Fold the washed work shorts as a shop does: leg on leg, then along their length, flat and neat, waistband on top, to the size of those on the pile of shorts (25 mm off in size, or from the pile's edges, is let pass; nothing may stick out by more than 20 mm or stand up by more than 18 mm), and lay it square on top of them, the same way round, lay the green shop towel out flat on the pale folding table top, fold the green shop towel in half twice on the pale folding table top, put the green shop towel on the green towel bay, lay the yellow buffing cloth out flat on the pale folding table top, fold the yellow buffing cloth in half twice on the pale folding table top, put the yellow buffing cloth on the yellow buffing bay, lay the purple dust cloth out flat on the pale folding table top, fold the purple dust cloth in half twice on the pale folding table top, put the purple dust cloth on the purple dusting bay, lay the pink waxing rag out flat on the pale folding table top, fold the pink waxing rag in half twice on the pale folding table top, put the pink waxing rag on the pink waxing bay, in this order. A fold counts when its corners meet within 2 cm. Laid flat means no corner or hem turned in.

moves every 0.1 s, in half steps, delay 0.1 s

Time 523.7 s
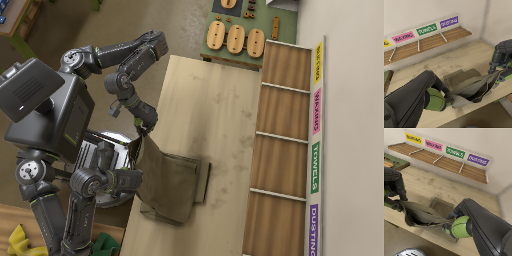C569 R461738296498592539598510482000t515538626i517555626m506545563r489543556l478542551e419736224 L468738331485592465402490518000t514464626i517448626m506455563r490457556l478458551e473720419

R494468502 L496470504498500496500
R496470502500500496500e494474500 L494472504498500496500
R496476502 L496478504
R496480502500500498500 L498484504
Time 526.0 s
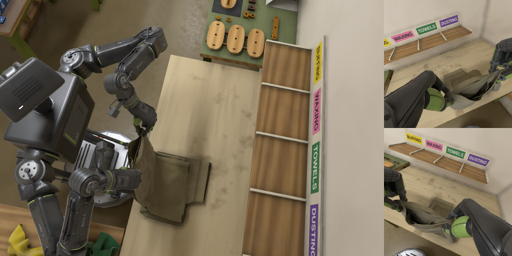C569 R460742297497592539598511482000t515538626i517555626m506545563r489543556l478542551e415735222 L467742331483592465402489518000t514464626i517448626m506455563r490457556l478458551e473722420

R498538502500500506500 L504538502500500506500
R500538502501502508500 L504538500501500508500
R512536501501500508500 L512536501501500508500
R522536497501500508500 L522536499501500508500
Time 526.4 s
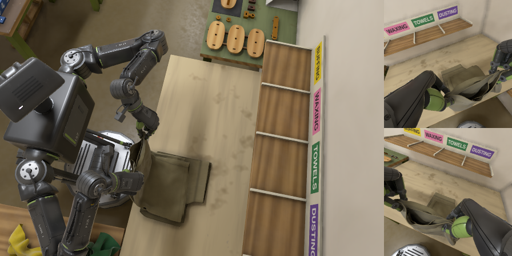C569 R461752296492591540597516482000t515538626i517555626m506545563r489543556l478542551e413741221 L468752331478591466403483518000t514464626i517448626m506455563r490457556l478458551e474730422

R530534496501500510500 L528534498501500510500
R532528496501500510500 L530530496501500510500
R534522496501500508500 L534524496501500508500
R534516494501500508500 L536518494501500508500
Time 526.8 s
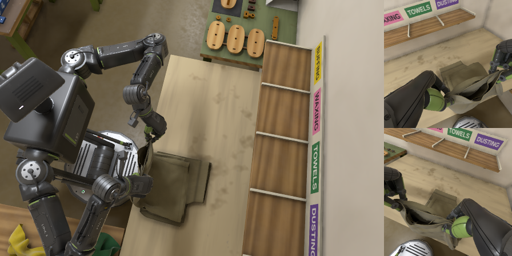C569 R467758295486590541596523483000t515538626i517555626m506545563r489543556l478542551e415744222 L474758330472590467404476518000t514464626i517448626m506455563r490457556l478458551e474734423

R538512495501500510500 L540512495501500508500
R542510495501502508500 L542510495501500508500
R544510497501502508500 L544510495501500510500
R542512497501500508500 L542510495501500510500
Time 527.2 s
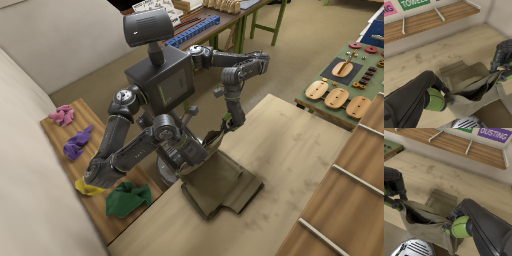C553 R494653337507588546567530433000t515538626i517555626m506545563r489543556l478542551e408638312 L520653361454588493433470567000t514464626i517448626m506455563r490457556l478458551e566629443

R530512473506500506500 L529514474506500506500
R529514474505500504500 L527516475505498504500
R527518475503500505500 L527518475505498504500
R525522476503500505500 L528520476502500503500e497504490
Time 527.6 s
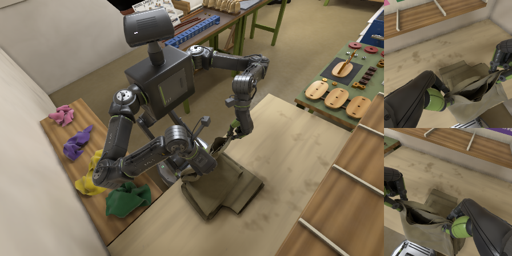C553 R501656330503587550566536434000t515538626i517555626m506545563r489543556l478542551e414639312 L526657355449586497434463565000t514464626i517448626m506455563r490457556l478458551e565631440

R525522476505500504500e519502500 L528522476502500503500
R526520477504502502500 L527522479505500504500
R526518477502502503500 L526522477505500504500
R523524477503500505500 L526526477503500505500
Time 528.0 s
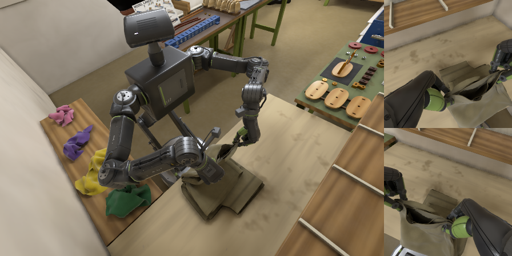C553 R507662324499585553565541435000t515538626i517555626m506545563r489543556l478542551e420640312 L533663349446584501436458564000t514464626i517448626m506455563r490457556l478458551e563633436

R523522477505500504500 L523526477502500503500
R522524478504500502500 L520528479504500502500
R522528478502500503500 L520528479504500502500
R520532479502500503500 L518530480502498503500
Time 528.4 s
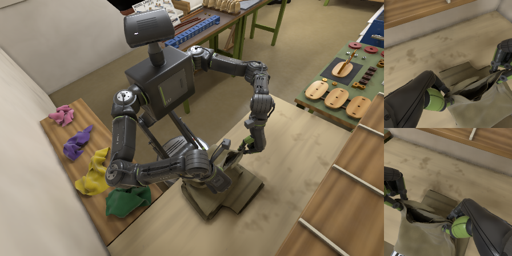C553 R512667319497583556564544437000t515538626i517555626m506545563r489543556l478542551e424642313 L537668344444583503437455563000t514464626i517448626m506455563r490457556l478458551e562635433

R521532481 L521532481502498503500
R519530482503502501500 L521532481
R519528482504502502500 L522530482501500502500
R520530483502500503500 L520532483504500502500
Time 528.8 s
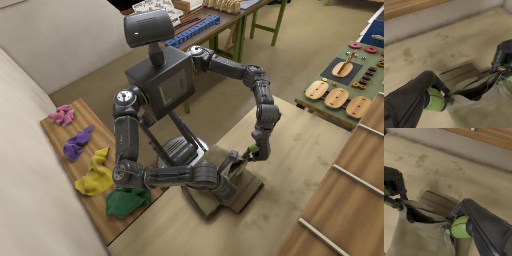C553 R517675314495581558562548438000t515538626i517555626m506545563r489543556l478542551e430645314 L542676339442581505438452562000t514464626i517448626m506455563r490457556l478458551e559639428

R520532483502500503500 L520534483504500502500
R518534483 L519534484501500502500
R516536484501500502500 L517536485501500502500
R514536485501500502500 L513536487501500502500
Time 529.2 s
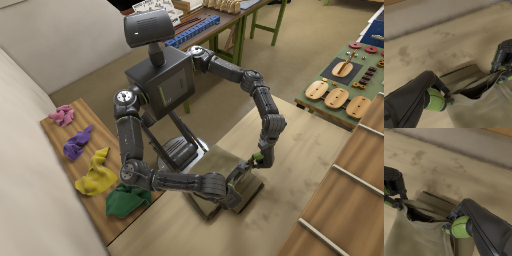C553 R521683310493580559561550439000t515538626i517555626m506545563r489543556l478542551e435647316 L546684335440580507439449561000t514464626i517448626m506455563r490457556l478458551e555642424

R515536486501500502500 L514536489501500502500
R513536487 L514536489
R513532490501500502500 L513534490501498502500
R512528493 L512530493
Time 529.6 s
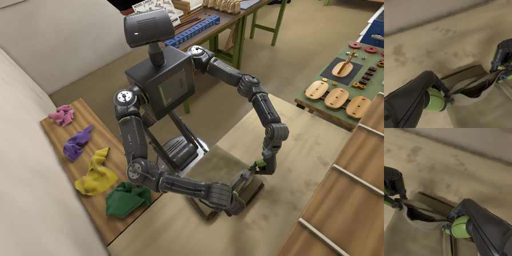C553 R523691307492580560561552440000t515538626i517555626m506545563r489543556l478542551e439649318 L549692332439579507440448561000t514464626i517448626m506455563r490457556l478458551e552644421

R510524497 L509522495500500500500
R506518499500502500500 L506516499
R503508498 L502506499
hold
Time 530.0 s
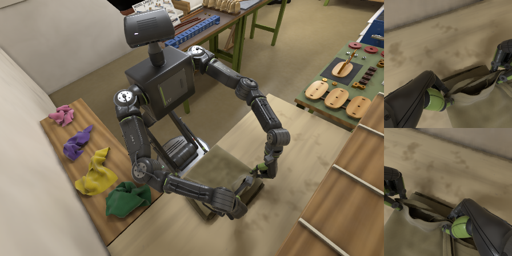C553 R525696306492579561560553440000t515538626i517555626m506545563r489543556l478542551e443650319 L551697331439579508440447560000t514464626i517448626m506455563r490457556l478458551e550646418

R499496503 L499498503
hold
L500498504
hold
R500498500 L499498503501500502500
R499502498501500502500 L500502500
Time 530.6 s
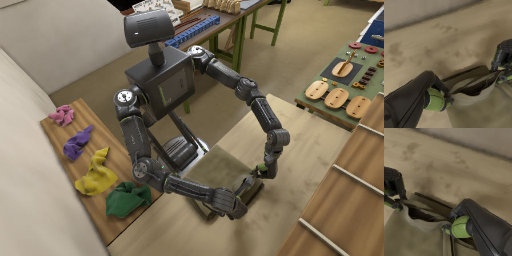C553 R525696305492579561560552440000t515538626i517555626m506545563r489543556l478542551e443650319 L551697330439579508440447560000t514464626i517448626m506455563r490457556l478458551e549646417

R501506497 L501504497503500501500
R501508497501500502500 L502506499
R502510496501500502500 L502506496501500502500
R501510495501500502500 L503508498501500502500
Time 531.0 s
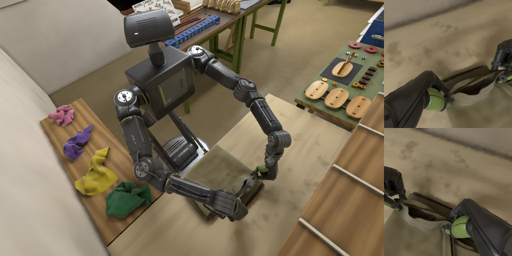C553 R526697304491578562560554440000t515538626i517555626m506545563r489543556l478542551e445650320 L551698330438578509440446559000t514464626i517448626m506455563r490457556l478458551e547646415

R501508495501500502500 L503506498
R500506496501500502500 L502506499503500501500
R501504497501500502500 L500504500
R501504497 L499502503
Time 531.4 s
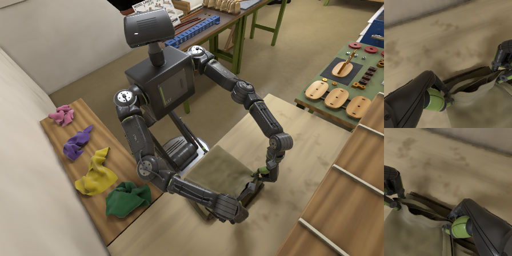C553 R526700303490577563559555441000t515538626i517555626m506545563r489543556l478542551e447650321 L552700328437577510441444558000t514464626i517448626m506455563r490457556l478458551e543645411

hold
hold
hold
hold
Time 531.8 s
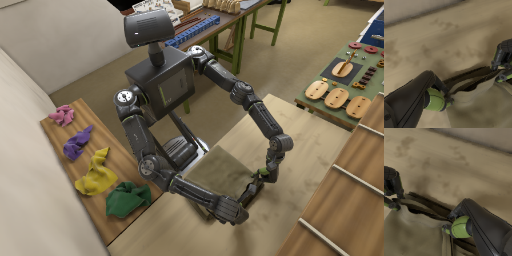C553 R526701302490577563559556441000t515538626i517555626m506545563r489543556l478542551e449650322 L552701328437577510441444558000t514464626i517448626m506455563r490457556l478458551e542645410

R499496503 L499496503
R501494502t501512496i501489496m500499502r500500502l500499501 Lt502487496i501508497m500500502r500501501l500500501
Rt501499498i500502499m500498507r500498506l501498505 L498494504t501499498i499495500m500500506r500502504l501503503
R501494502t501488499i499512499m500498509r501497507l501497506 L498494504t501510499i498482501m500502508r500501506l501502507
R501492502t500486499i499514499m500500505r500498507l501499506 L500492504t501512499i499483499m500500506r500502508l501502507
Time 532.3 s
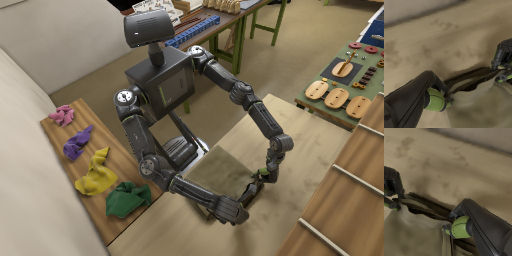C553 R527700302490577563559556441000t515537625i516557626m506543567r490541560l478540554e449650322 L552700328437577510441444558000t514464625i516445626m506456567r490458558l479460553e542645410

R501492502t500487499i499513499m500500502 L499492505t500512500i499487499m500499504
Rt500495500i500505500m500500502r500500502l500500503 Lt500505500i500496499m500500502
Ri500501500m500500502r500500502 Lm500500502r500500502l500500501
Ri500499500m500500502 Li500501500r500500501
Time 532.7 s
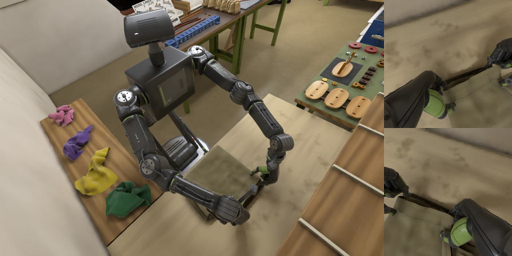C553 R527700302490577563559556441018t515524624i515570625m506543571r490540565l479539558e450649322 L552700328437577510441444558018t515476625i515430625m506456572r490460565l479461559e542645410

Rm500500502 L498496504m500500502
hold
L498496504498502501500
R498496504
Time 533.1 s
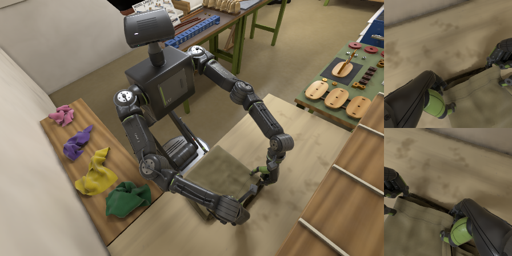C553 R527700302490577563559556441017t515524625i515570625m507543574r490540566l479539560e450649322 L552699328437577510441444558017t515476625i515430625m506456574r490460566l479461559e542645410

L499498505500500500500
hold
R498498504
hold
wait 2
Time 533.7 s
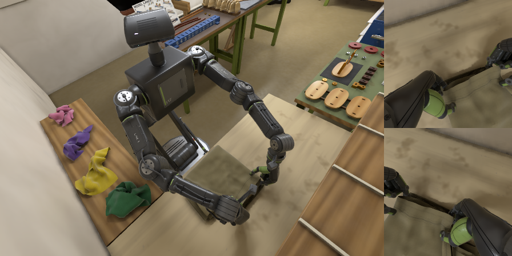C553 R527700302490577563559556441017t515524625i515570625m507543574r490540566l479539560e449650322 L552700328437577511442444559017t515476625i515431625m506456575r490460566l479461559e542645410

R503496498499498498500 L502496499497500499500
R508496493498498497500 L507496496495500496500
R510494489494500494500 L513494490493500492500
R511492487492500491500 L518494487492500491500
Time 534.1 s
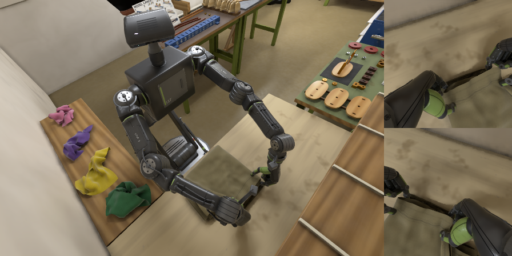C553 R528700300490578562560554441017t515524625i515570625m507543574r490540566l479539560e451649323 L554699327438578509441446560017t515476625i515431625m506456575r490460566l479461559e541644409

R513490483491500489500 L517492485490500492500
R515490482489502490500 L518490487489500490500
R518488483488500488500 L521488488488500488500
R517488481488500488500 L523486491488500488500e510492508
